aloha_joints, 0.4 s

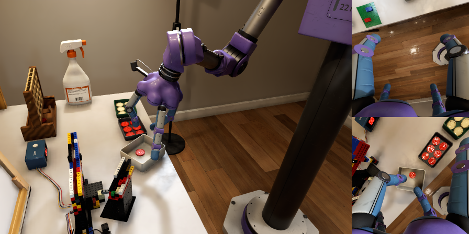R joints 13 16 103 47 -132 -96, 576 -424 127, 19 -30 -94, -75 57 -33, 34, tips 0 -27 178, 143 0 160, 0 27 178, -146 0 157. L joints 54 0 61 115 153 -155, 736 258 256, 0 0 -100, 0 -100 0, 195, tips 0 110 179, 110 0 179, 0 -110 179, -110 0 179. Camera 1049 19 590, -68 -48 -56, -61 79 6
[0.944, 0.000, 1.061, 2.014, 2.677, -2.699, 1.00, 0.000, 0.110, 0.179, 0.110, 0.000, 0.179, 0.000, -0.110, 0.179, -0.110, 0.000, 0.179, 0.230, 0.277, 1.793, 0.821, -2.305, -1.673, 0.17, 0.000, -0.027, 0.178, 0.143, 0.000, 0.160, 0.000, 0.027, 0.178, -0.146, 0.000, 0.157]

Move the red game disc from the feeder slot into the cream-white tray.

[0.944, 0.000, 1.061, 2.014, 2.677, -2.698, 1.00, 0.000, 0.110, 0.179, 0.110, 0.000, 0.179, 0.000, -0.110, 0.179, -0.110, 0.000, 0.179, 0.237, 0.296, 1.875, 0.973, -2.489, -1.539, 0.18, 0.000, -0.027, 0.178, 0.147, 0.000, 0.157, 0.000, 0.027, 0.178, -0.146, 0.000, 0.157]
